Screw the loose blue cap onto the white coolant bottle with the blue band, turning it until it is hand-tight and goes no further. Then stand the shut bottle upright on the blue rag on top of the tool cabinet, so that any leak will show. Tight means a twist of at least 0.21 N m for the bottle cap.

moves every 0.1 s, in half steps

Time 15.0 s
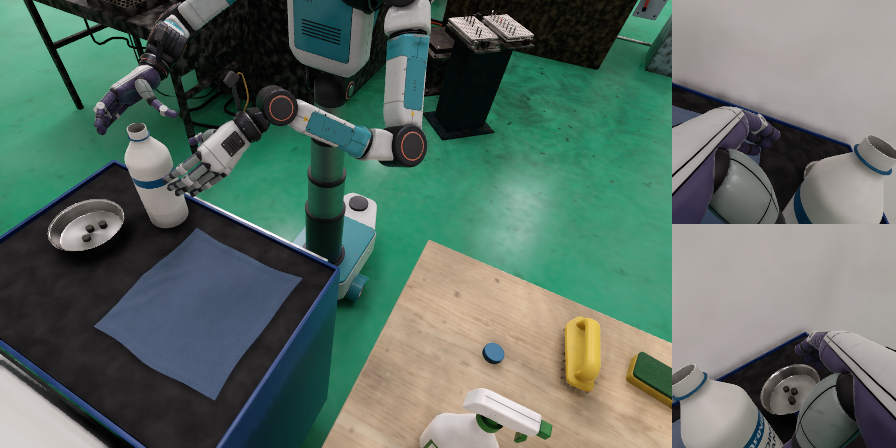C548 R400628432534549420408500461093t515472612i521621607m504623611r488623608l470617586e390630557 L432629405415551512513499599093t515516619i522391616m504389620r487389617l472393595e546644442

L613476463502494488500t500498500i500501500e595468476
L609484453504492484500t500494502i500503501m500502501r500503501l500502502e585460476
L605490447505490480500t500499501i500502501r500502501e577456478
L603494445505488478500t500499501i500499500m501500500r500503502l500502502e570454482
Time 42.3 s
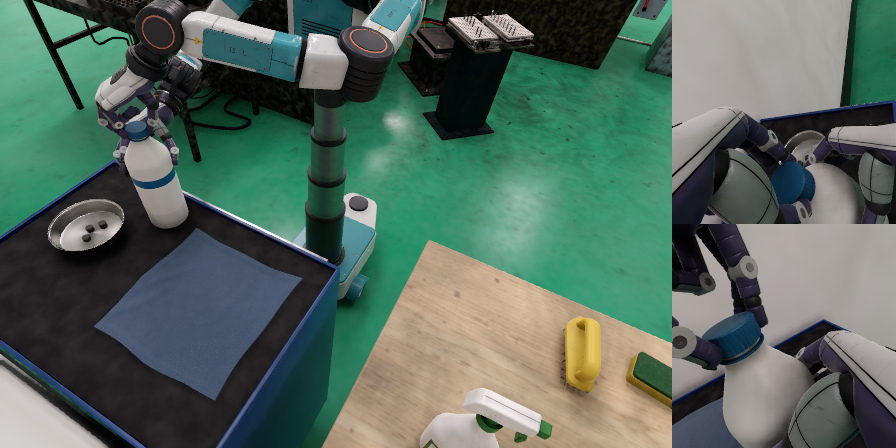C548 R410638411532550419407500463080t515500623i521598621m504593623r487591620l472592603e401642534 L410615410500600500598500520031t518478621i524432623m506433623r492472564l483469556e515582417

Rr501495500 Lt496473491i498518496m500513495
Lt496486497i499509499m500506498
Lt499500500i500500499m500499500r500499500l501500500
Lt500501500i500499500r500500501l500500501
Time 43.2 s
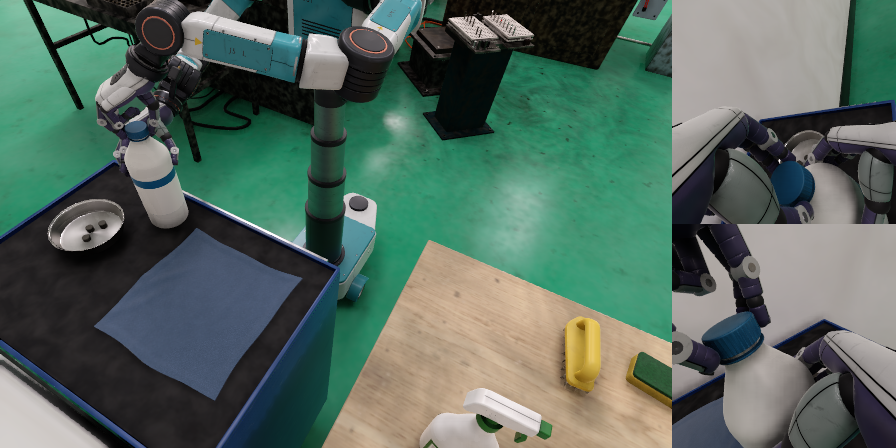C548 R410637411532550420407500463080t515500623i521598621m504593623r488591620l472592603e401642534 L410615410500600500598500519037t518481622i524429623m505430623r492471564l483469556e515582417

Lt498509500i500489500m501488500r499499506l499500506
Lt498505500l499499509
Lt499500500r500499503l500500505
Lt499500500i500496500m500498500r500498507l500499508
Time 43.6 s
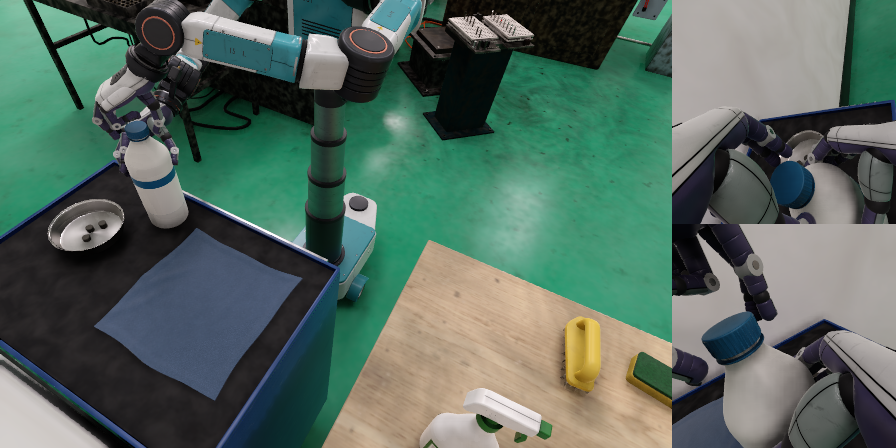C548 R410637411532550420407500463080t515500623i521598621m504593623r488591620l472592603e401642534 L410615410500600500598500519057t516489622i524418623m506417623r492470571l482469564e515582417

L500486500t500496500i500499500m500502500r500499505l500499505
L500466500t500502500i500499500m500498500
L506442498498498504500r500500501l500499502
L516426492496498510500t500502500
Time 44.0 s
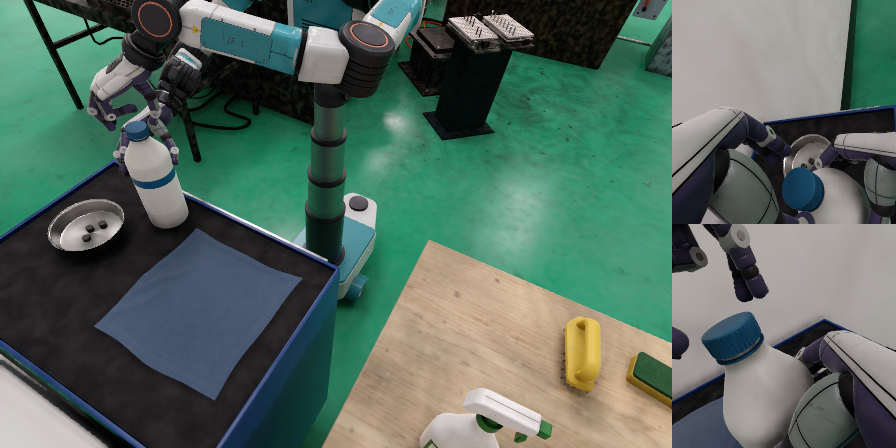C548 R410638411532550420407500463080t515500623i521598621m504593624r488591620l472592603e401642534 L411608409499600500598501520059t515489622i524415623m506416623r492469577l482468569e515579417

L538434483489494520500t500502500i500498500m500498500
L561456478483490534500
R504488496 L577474474481488542500t500503500i500498500m500498500e627530477
R508472490t498531497m500488499r500494501 L583478474479488543500t500502500e632532487
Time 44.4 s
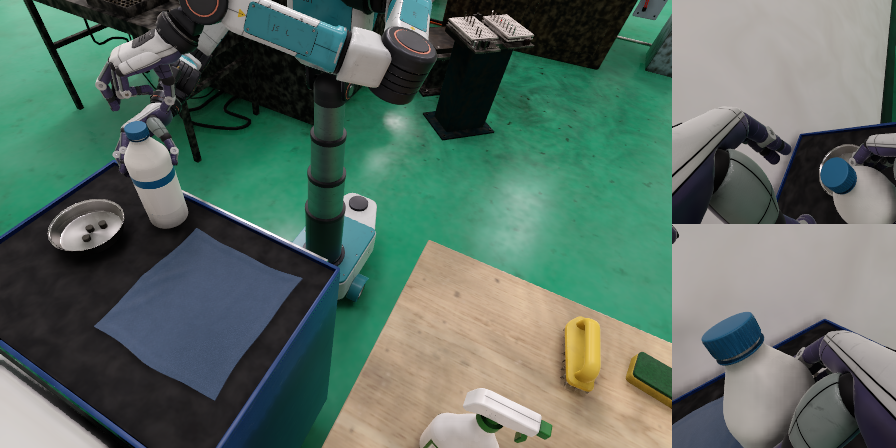C548 R410637410533550420407501463080t513500623i521598621m504593624r488591620l472592603e401642533 L422597404476596487593526525063t515491622i524413623m506414623r492469578l482468570e535580412

R513454480498498500500 L581480476479488543500t500503500i500498500m500497500e624544501
R515438474t505531498 L577482478479488541500t500501500m500498500e616552511
R523440461498496502500 L575482480481490540500t500502500i500498500m500498500
R536462441500492502500t508531498r501494501 L569490480483490536500
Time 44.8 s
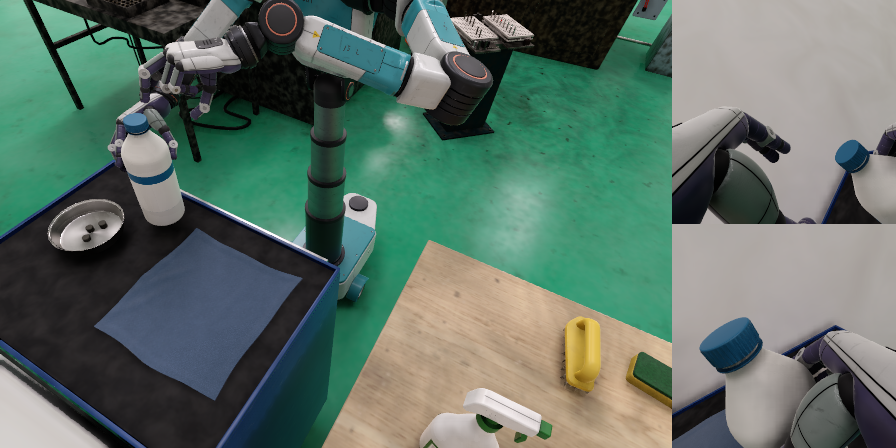C548 R414628404534550421408500461080t509500622i521597621m503594623r487592620l472592603e401640524 L438593398449581469577558526067t515493622i524411623m506411623r492469578l482468570e561591414

R540474421500490500500 L555490481485492530500i500499500m500499500
R546488413500488500500t508532498e526480421 L540494487489494522500t500501500m500499500
R548490413498486500500e528476423 L526494495494496514500
R548492413498486500500r500496500e534476425
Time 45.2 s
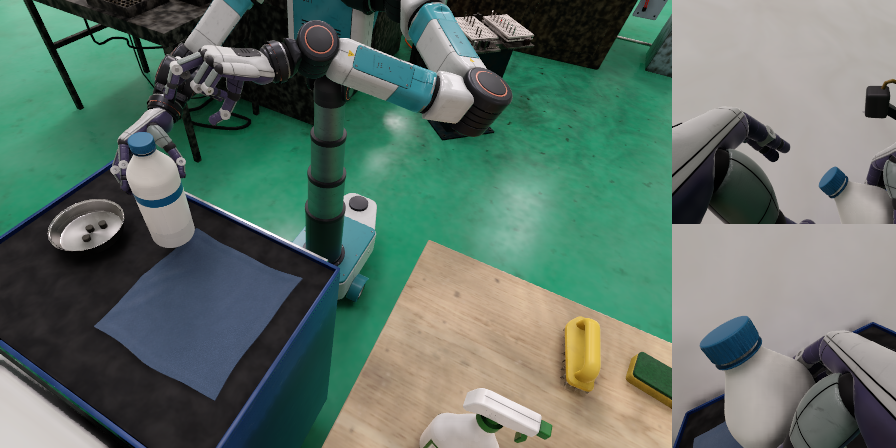C548 R423625387540551424411500454080t512500622i521597621m503593623r487592621l472592603e407636506 L446591394438568461565572524069t515495622i524411623m506410623r492469578l482468570e572599419

R546494413500488500500e536472427
R544494415500488500500e536468429
R542492421498488500500e536466435
R540490427498490500500t507532498i500493502r501495500e536462439
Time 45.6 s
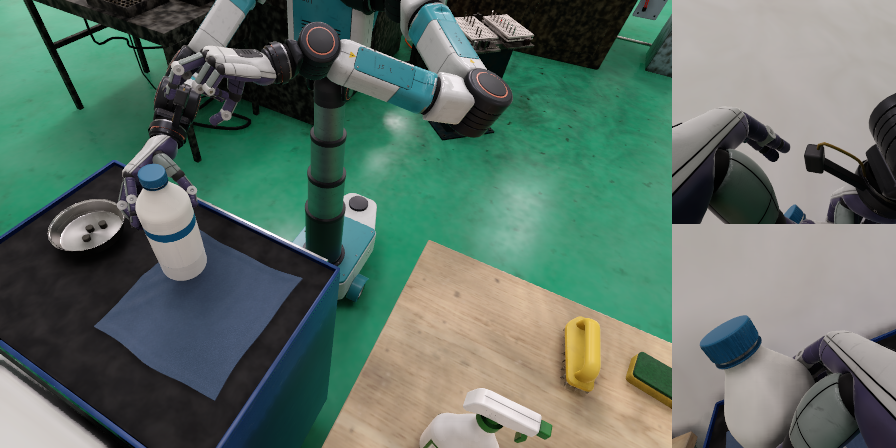C548 R434625365549550429417501444080t513500623i521597621m503593623r486591620l472592603e415629490 L447590394438567460564573524070t515495622i524411623m506410623r492469578l482468570e572599419

R532500441498492500500
R527516459498494500500
R519528470
R509530478500500500500r500494500 L500500500
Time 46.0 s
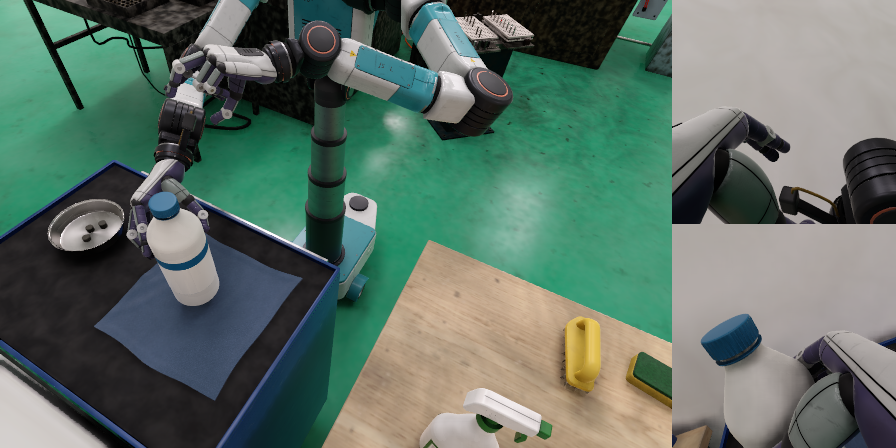C548 R441630354552550431420500440080t515500623i520598621m503593623r487591620l472592603e422624482 L447590395438567460564573523070t515495622i524411623m506410623r492469578l482468570e572599419

R504518488 L500500500
hold
R502494504
Rt504531498r501494501
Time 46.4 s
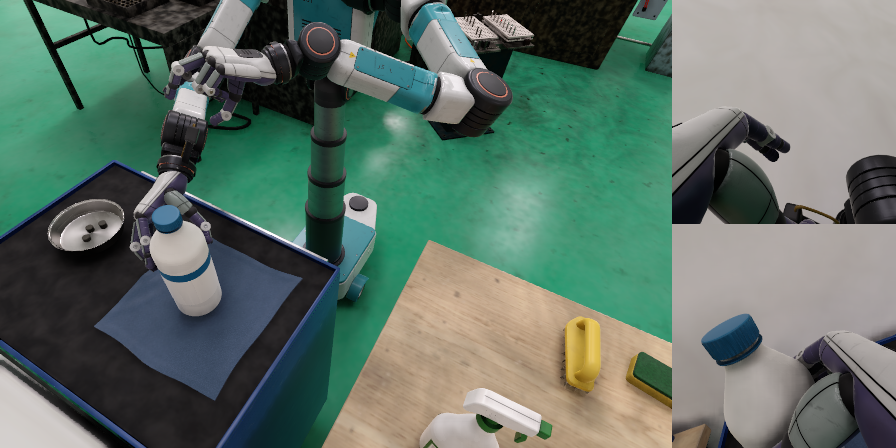C548 R441633352552550431420500440080t515500623i520598621m503593623r486590620l472592603e424624481 L447591394438567460564573523070t515495622i524411623m506410623r492469578l482468570e572599419

R498496506
hold
R500492504
Rt503531498r501495500 L502496506
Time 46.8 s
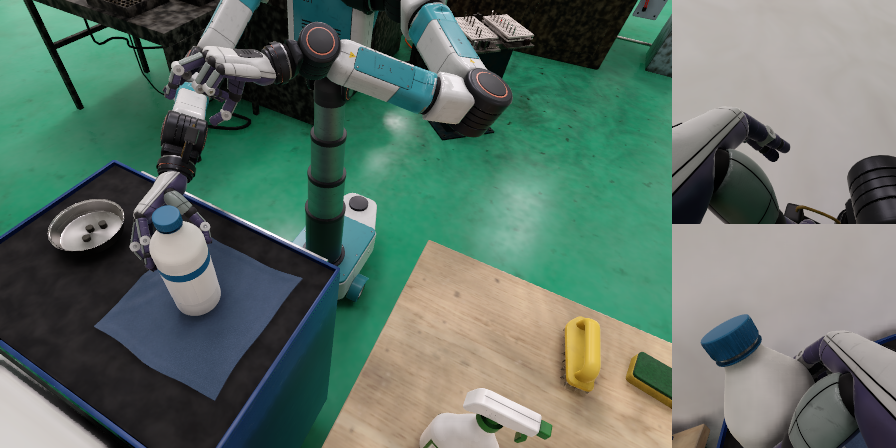C548 R441633352552550431420500440080t514500623i520597621m503593623r486591620l472592603e424625481 L447591394438567460564573523070t515495622i524411623m506410623r492469578l482468570e572599419

hold
hold
L502498502
hold
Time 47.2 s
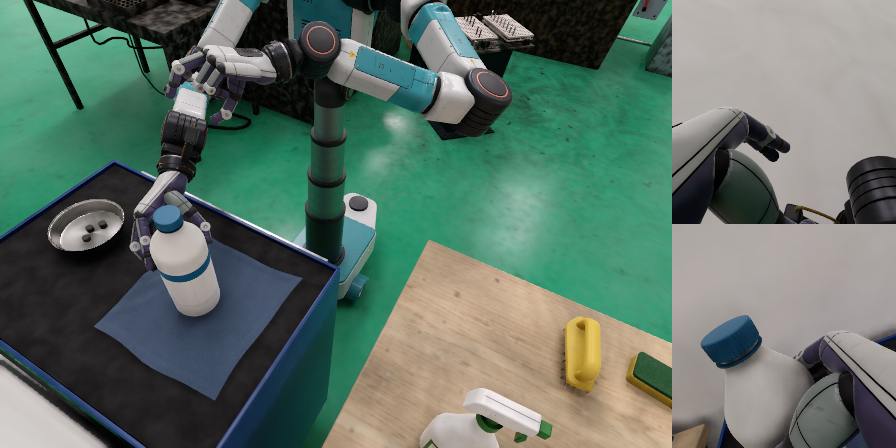C548 R441633352552550431420500440080t513500623i520597621m503593623r486591620l472592603e424625481 L447590394438567460564573523070t515495622i524411623m506410623r492469578l482468570e572599419

R500496504
R500500504
R500504504t506531498r501494501
R500506502
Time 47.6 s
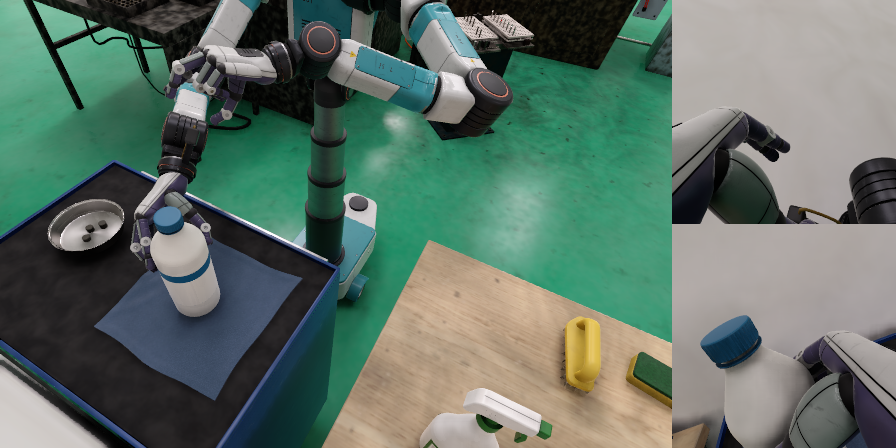C548 R441634352552550431420500440080t513500623i520597621m503593623r486591620l472592603e424625481 L447590394438567460564573523070t515495622i524411623m506410623r492469578l482468570e572599419

R502506502
R502504504
R502506504r501496500
R500506504
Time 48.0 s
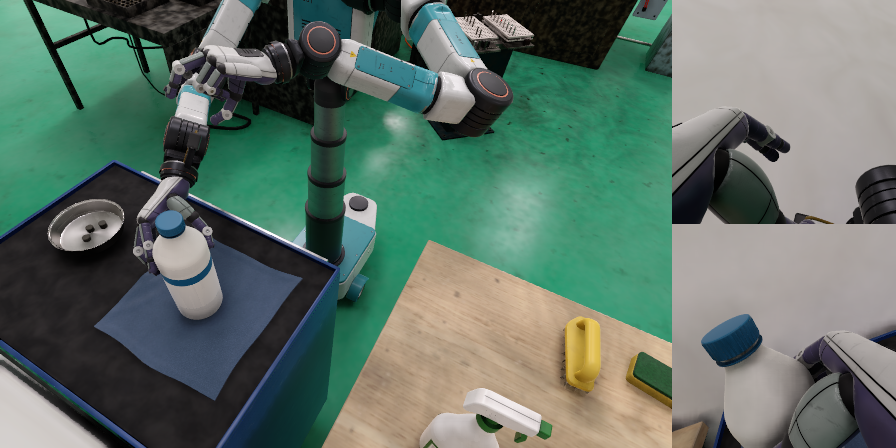C548 R441636352552550431420500440080t514500623i520597621m503593623r486591620l472592603e425626481 L447590394438567460564573523070t515495622i524411623m506410623r492469578l482468570e572599419

R500508502
R500512502t503531498i500492502r500495500
R500494502
R500492502t500531498r500494500
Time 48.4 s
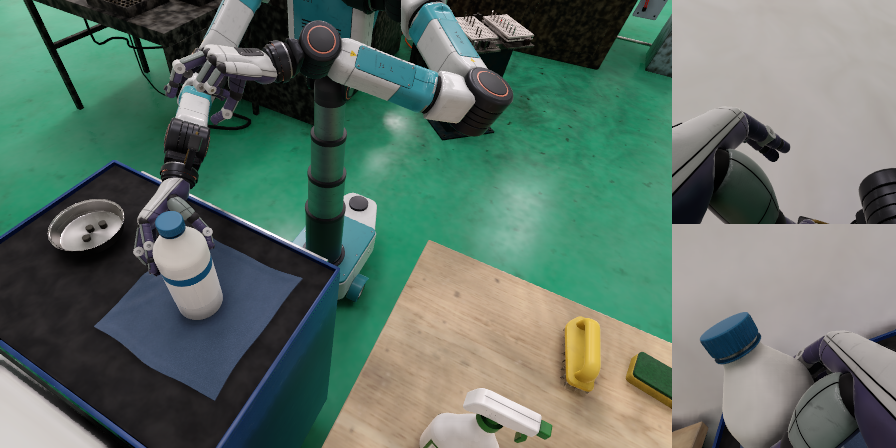C548 R441636353552550431420500440080t516500623i520598621m504593623r487591620l472592603e425626481 L447590395438567460564573523070t515495622i524411623m506410623r492469578l482468570e572599419

hold
hold
hold
hold
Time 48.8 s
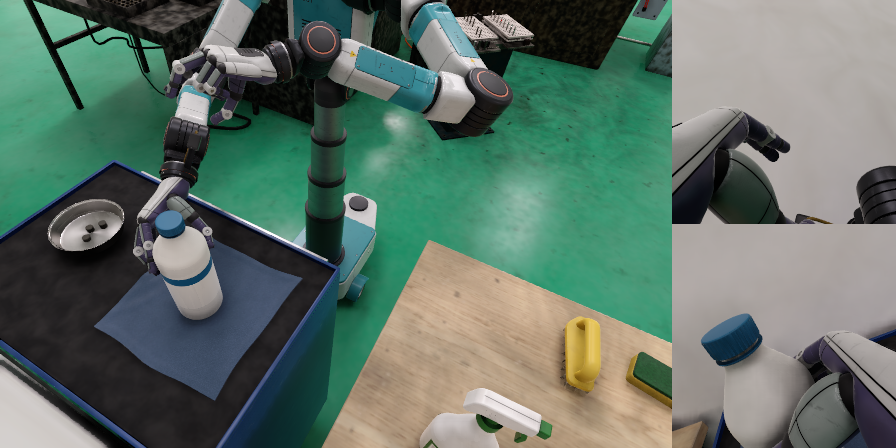C548 R441636353552550431420500440080t514500623i520598621m503593623r486591620l472592603e425626481 L447590394438567460564573523070t515495622i524411623m506410623r492469578l482468570e572599419

hold
hold
hold
hold
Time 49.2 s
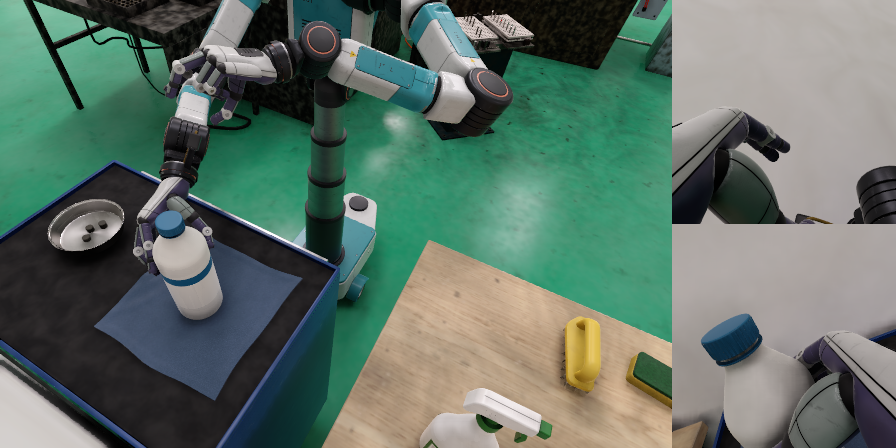C548 R441636352552550431420500440080t514500623i520597621m503593623r486591620l472592603e425626481 L447590394438567460564573523070t515495622i524411623m506410623r492469578l482468570e572599419

R500498502t501521500i500495501m501492500r501496500
Rt500505500i500499500m500498500r500499500
Rt500499500i500501500m500501500r500501500
Rl500501500
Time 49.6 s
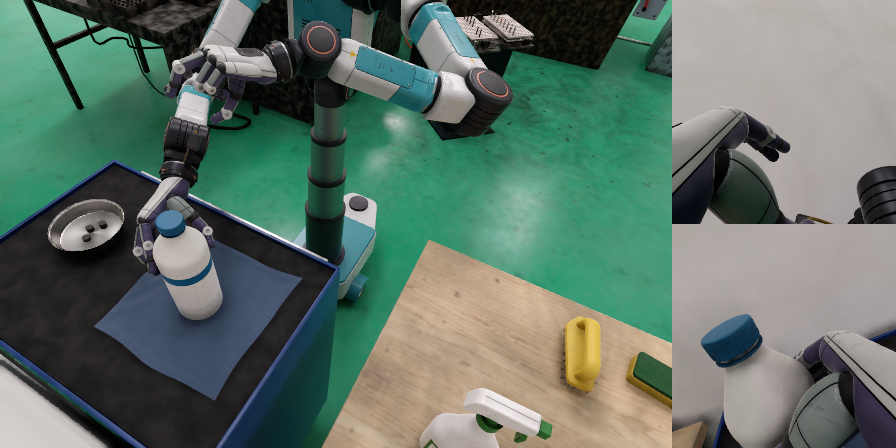C548 R441636353552550431420500440082t514499623i520598621m503594623r486591620l472592603e425626481 L447590394438567460564573523070t515495622i524411623m506410623r492469578l482468570e572599419

Ri500501500m500501500r500501500l500501499
Rt501500501i500501500m500501500r500501500l500502499
Rt501497501i500504499m500504500r500504500l500503498
Rt501492499i501507497m500510499r500511500l500507496
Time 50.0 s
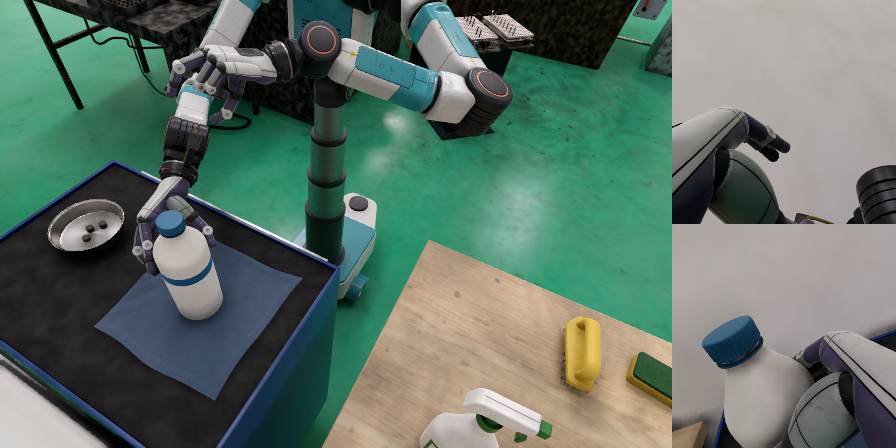C548 R441636353552550431420500440087t514496623i520600620m503596623r486593620l472594602e425626481 L447590395438567460564573523070t515495622i524411623m506410623r492469578l482468570e572599419

Rt501489497i501510496m500513498r501516498l500510494
Rt500492497i501505498
Rt500496498i501502499m501505498r501506498l500505497
Ri501499500
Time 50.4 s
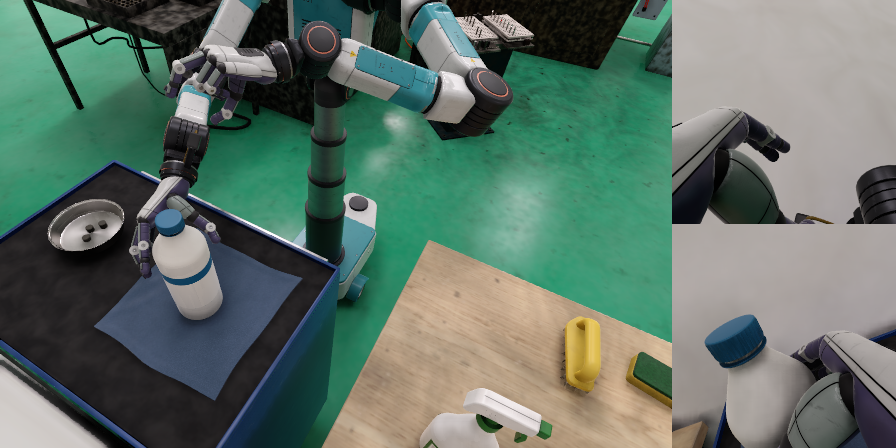C548 R441636353552550431420500440093t515487620i521608617m503609621r487609618l472604597e425626481 L447590395438567460564573523070t515495622i524411623m506410623r492469578l482468570e572599419

R496498506t500499499i500500499r500501499l500502499 L506498500
R485492520t499496498i500503498m500504498r500504497l500504497 L522496499500496500500
R471486537t500498499i500502499m500502499r500502499l500502498 L540494499500492500500
R461476553t500496497i500504497m500504497r500505497l500504497 L554494495500490500500
